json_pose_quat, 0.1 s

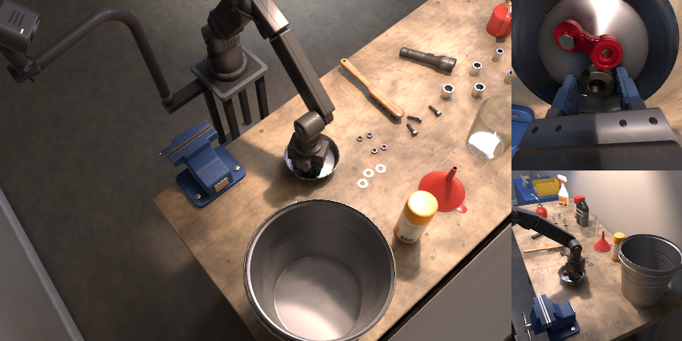R 455 -63 30, 0 0 -100, 87 50 0, 53. Camera 897 -462 1067, -44 24 -87, 62 78 -10
{"arm": {"position": [0.455, -0.063, 0.030], "rotation": [0.000, -0.499, -0.866, 0.001], "gripper": 0.053}}

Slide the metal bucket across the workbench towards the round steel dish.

{"arm": {"position": [0.457, -0.064, 0.049]}}
